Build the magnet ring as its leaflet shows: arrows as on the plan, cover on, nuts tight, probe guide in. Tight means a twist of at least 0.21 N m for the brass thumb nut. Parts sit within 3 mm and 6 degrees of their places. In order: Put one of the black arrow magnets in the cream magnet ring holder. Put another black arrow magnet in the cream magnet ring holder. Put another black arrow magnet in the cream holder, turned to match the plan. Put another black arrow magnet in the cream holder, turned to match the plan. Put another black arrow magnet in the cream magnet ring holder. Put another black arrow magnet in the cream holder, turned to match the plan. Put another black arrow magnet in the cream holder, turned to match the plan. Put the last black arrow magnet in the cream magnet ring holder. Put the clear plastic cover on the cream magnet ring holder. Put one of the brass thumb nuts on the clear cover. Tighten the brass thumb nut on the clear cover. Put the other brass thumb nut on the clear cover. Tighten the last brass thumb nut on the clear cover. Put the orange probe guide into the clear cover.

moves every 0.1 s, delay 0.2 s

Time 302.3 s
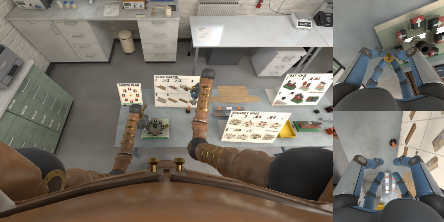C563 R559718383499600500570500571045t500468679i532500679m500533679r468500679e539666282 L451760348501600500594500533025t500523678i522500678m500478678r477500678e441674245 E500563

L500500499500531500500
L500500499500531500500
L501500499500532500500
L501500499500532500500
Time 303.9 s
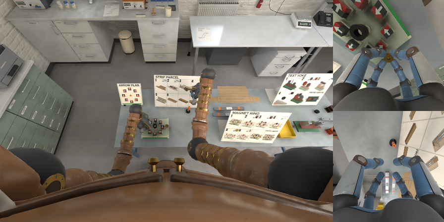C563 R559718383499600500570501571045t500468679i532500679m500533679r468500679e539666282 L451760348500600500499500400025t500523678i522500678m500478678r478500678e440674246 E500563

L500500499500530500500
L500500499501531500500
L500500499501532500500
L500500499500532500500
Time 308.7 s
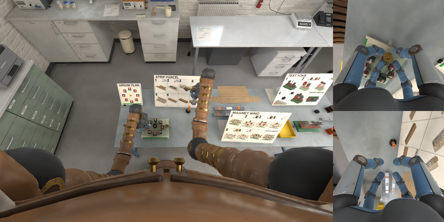C563 R559718383499600500570500571045t500468679i532500679m500533679r468500679e539666282 L451760348500600500402500521041t500530679i530500679m500469679r470500679e439674245 E500563

L500500499499453500500
L500500500500454500500
L500499499500454500500
L500499499500454500500
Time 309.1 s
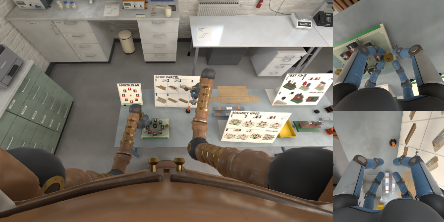C563 R559718383499600500570500571045t500468679i532500679m500533679r468500679e539666282 L451760348500600500418500443041t500530679i530500679m500469679r470500679e439674246 E500563

L500499499500454500500
L500499499500454500500
L500499499500454500500
L500500499500454500500
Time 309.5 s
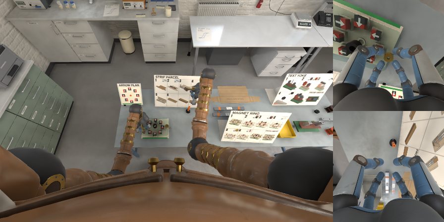C563 R559718383499600500570500571045t500468679i532500679m500533679r468500679e539666282 L451760348500600500467500405041t500530679i530500679m500469679r470500679e440674245 E500563

L500500499500454500500
L500499499500454500500
L500499499500454500500
L500499499500454500500
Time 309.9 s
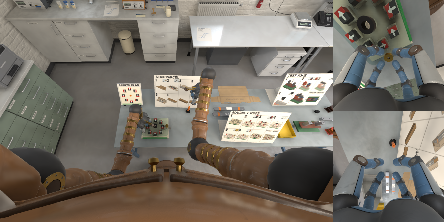C563 R559718383499600500570500571045t500468679i532500679m500533679r468500679e539666282 L451760348500600500538500407041t500530679i530500679m500469679r470500679e440674245 E500563

L500499499500454500500
L500499499500454500500
L500500499500454500500
L500500499500454500500
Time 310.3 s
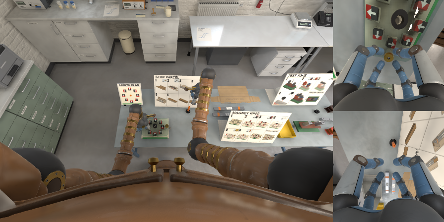C563 R559718383499600500570500571045t500468679i532500679m500533679r468500679e539666282 L451760348500600499593500464041t500530679i530500679m500469679r470500679e440674245 E500563

L500499499500454500500
L500499499500454500500
L501499498500454500500
L501499498500454500500
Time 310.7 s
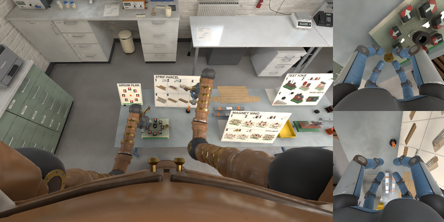C563 R559718383499600500570500571045t500468679i532500679m500533679r468500679e539666282 L451760349501600499597500526041t500530679i530500679m500469679r470500679e441674245 E500563

L500500499500454500500
L500500500500457500500
L500499499500474500500
L500499499500492501500
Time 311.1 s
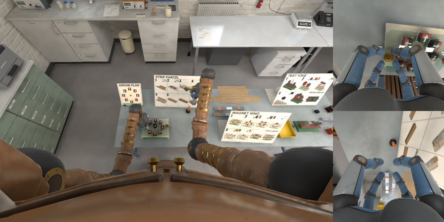C563 R559718383499600500570500571045t500468679i532500679m500533679r468500679e539666282 L451760348501600500556500583041t500530679i530500679m500469679r470500679e441674245 E500563

hold
Lt500497500i497500500m500502500r504500500
Lt500495500i495500500m500505500r506500500
Lt500495500i495500500r506500500
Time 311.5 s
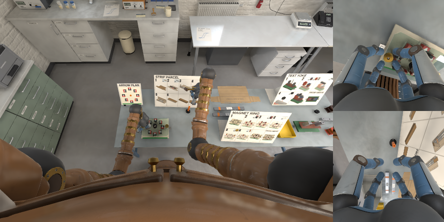C563 R559718383499600500570500571045t500468679i532500679m500533679r468500679e539666282 L451760348500600500535500594041t500530679i530500679m500469679r470500679e441674245 E500563

Lt500495500i495500500m500505500r506500500
Lt500495500i495500500m500505500r506500499
Lt500495500i495500500m500505500r506500499
Lt500495500i494500500m500505500r501500499
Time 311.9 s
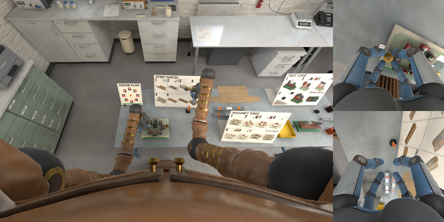C563 R559718383499600500570500571045t500468679i532500679m500533679r468500679e539666282 L451760348500600500535500594029t500524679i525500679m500475679r477500679e441674245 E500563

Lt500499499i498500499m500502499r503500499
Lt500496497i494500496m500506496r508500496
Lt500494496i491500495m500509495r511500495
hold
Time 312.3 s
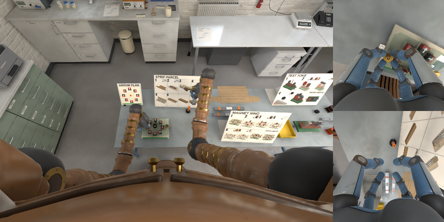C563 R559718383499600500570500571045t500468679i532500679m500533679r468500679e539666282 L451760348500600500535500594025t500522679i522500680m500477679r478500680e441674245 E500563

Li492500496
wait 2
L500499499500504500500
L500499499500512500500
L500500499500520500500
L500500499500525500500
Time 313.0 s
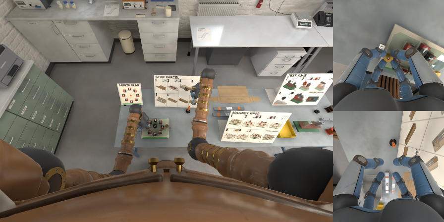C563 R559718383499600500570500571045t500468679i532500679m500533679r468500679e539666282 L451760348500600500538500593024t500521679i521500679m500478678r479501679e441674245 E500563

L500500499500527500500t500493496i491501495m500509495r511499494
L500500499500528500500i489501495m501511495r513499494
L499500499500528499500t500492496i489501494r513499493
L499500499500528499500
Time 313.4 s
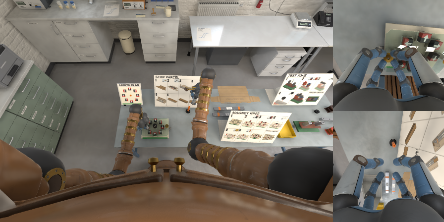C563 R559718383499600500570500571045t500468679i532500679m500533679r468500679e539667282 L451760348500600499568500573023t500521678i521500679m500478678r479501679e441674245 E500563

L500500499501528500500
L500500499501528500500
L500500499500528500500
L500500499500528500500
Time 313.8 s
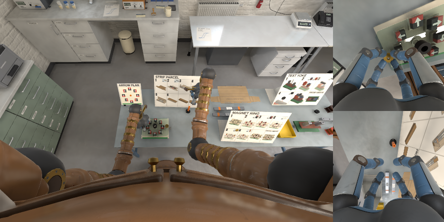C563 R559718383499600500570501571045t500468679i532500679m500533679r468500679e539666282 L451760348501600499593500537023t500521678i521500678m500478678r479500679e441674245 E500563

L499500499500528500500
L499500499500528500500
L500500500501528500500
L500500500501528500500
